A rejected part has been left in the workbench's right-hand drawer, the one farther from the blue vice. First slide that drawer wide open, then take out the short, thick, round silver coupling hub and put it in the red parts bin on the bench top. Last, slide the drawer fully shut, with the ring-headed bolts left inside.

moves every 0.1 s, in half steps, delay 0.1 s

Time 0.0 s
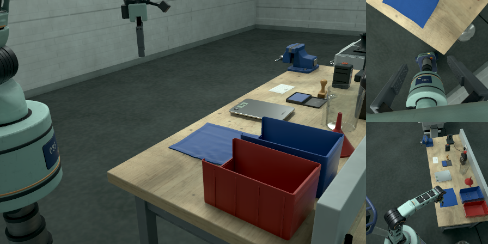C523 R468552504500600500510500400080e379463514

hold
R499512510494498498500
R497534524484498499500
R494562544472494498500
R493584560462492496500
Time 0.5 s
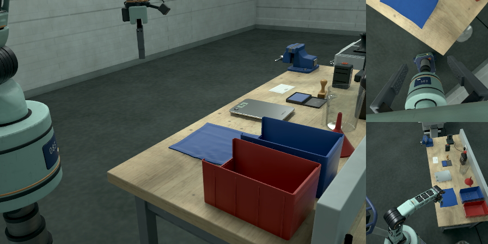C523 R468556506501600494510494401080e379463515

R496596568456490496500
R498600574454488494496
R502604574456486494500
R506606572458482494489
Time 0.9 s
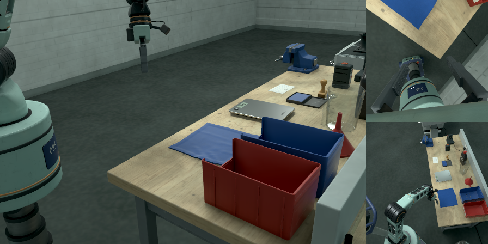C523 R468573518504595468516468407076e385465522

R510606570460482494500
R514606567462480494489
R520604567464478492500
R524604567466476492490
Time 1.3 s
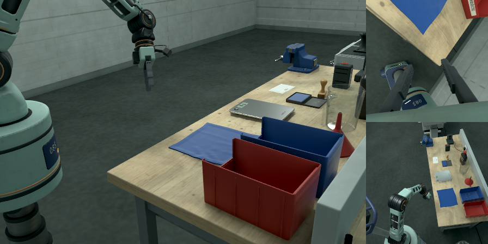C523 R470592531511584446525445420054e399473537

R530606565467474490500
R533608564469472488491
R539608560471470486500
R545608560473470483500
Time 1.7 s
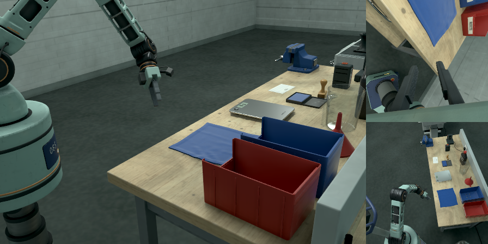C523 R475611542526570433533429438034e410489557

R551608555473470483500
R557610555475470481500
R561608551477470481500
R565608549479470481500
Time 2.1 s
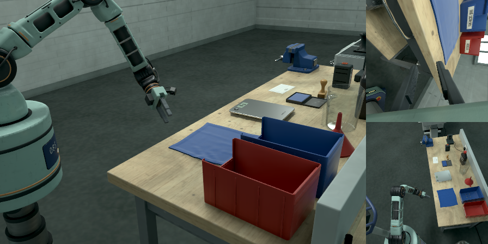C523 R484631553545555429534417457034e415511577

R562600545481472483500e509642560
R556590539483476485500e508630542
R546572528487484487500
R533554520494490492500
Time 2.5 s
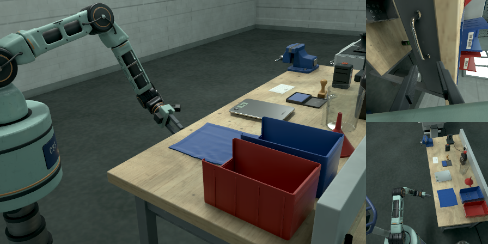C523 R495649560560541432532409473034e417537588

R521532511
R510514503
hold
R500500500
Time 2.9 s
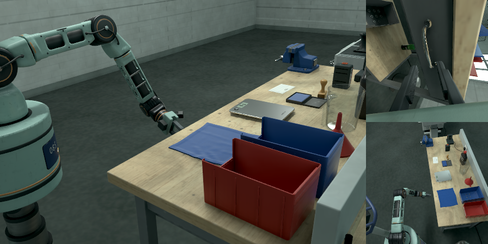C523 R499655562563539433530408475034e418548590

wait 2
R513506487
R534518466
R553528445
R561534435
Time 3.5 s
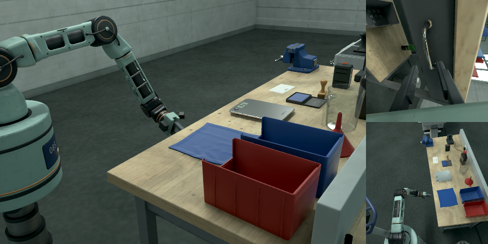C523 R501656561563539433530408475034e420549589

R557530441
R545526451
R528518470
R513508485
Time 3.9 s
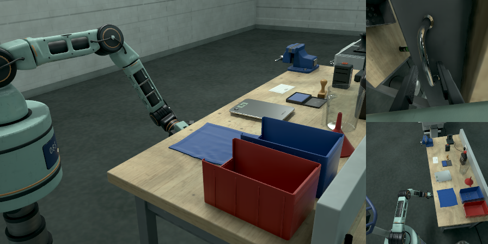C523 R511662550563539433530408475034e426557583

hold
R500498500500500498466
hold
hold
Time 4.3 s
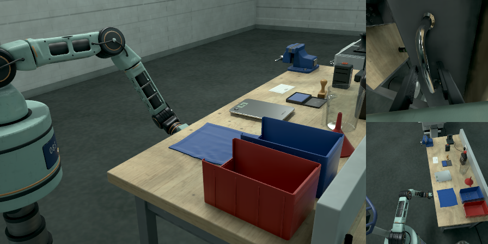C523 R513663548563538433530408475034e427558582

hold
hold
hold
hold
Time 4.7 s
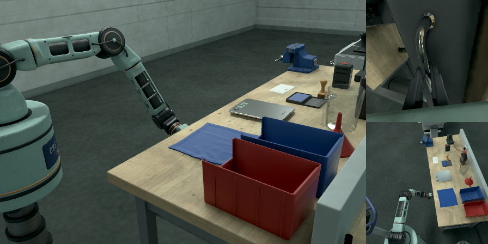C523 R513663548564538433529408475011e427558582

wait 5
R492496504
R487496511
R473498521
R460498532
R438498547
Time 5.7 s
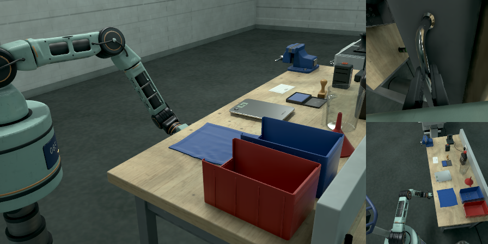C523 R512663548564538433529408475011e426558583

R423498562
R410498571
R406498575
R396498580
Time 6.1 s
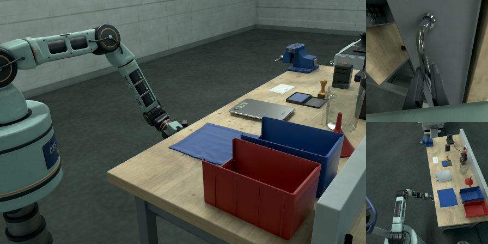C523 R501663558564538433529408475011e420556589

R390498586e446480543
R387498588
R387496588
R389496588
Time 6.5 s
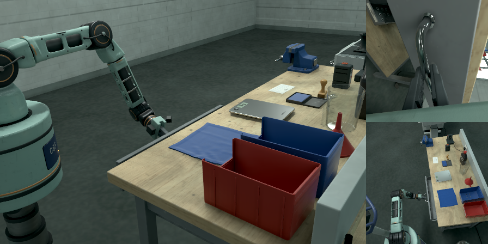C523 R483663572564538433529408475011e411553597

R390496586
R390498584
R390498584
R390498584
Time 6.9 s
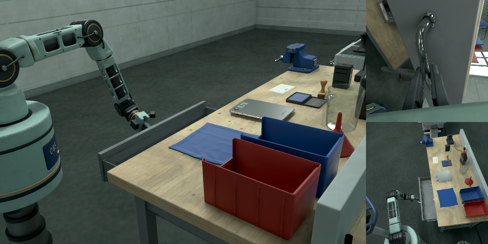C523 R464663588564538433529408475011e400552605

R394498582
R402498575
R410498569
R423498558
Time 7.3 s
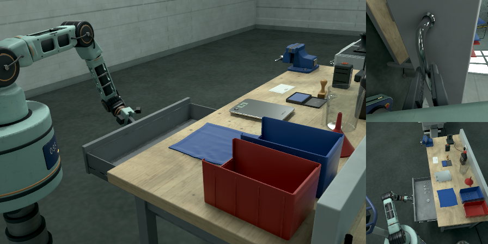C523 R446663603563538432529408475011e390553610

R435498550e469506512
R452498537
R465498524
R481498513
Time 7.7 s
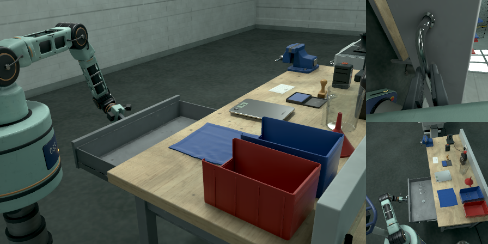C523 R434663612563538432529408475011e383555613

R490498505
hold
hold
R494498502500498502523
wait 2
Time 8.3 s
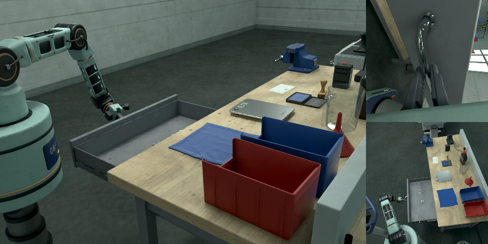C523 R432663614563538432529408476011e382556613

hold
R502500498
hold
R492494508
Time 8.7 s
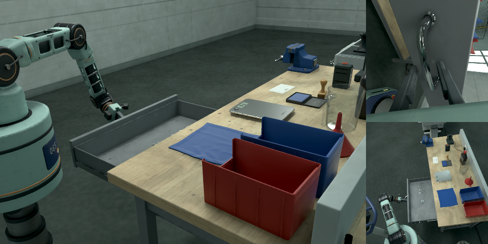C523 R431663614564538433530408476034e382555613

R472482530
R456460544498498504500
R452434545495496512500
R467414528489492523500
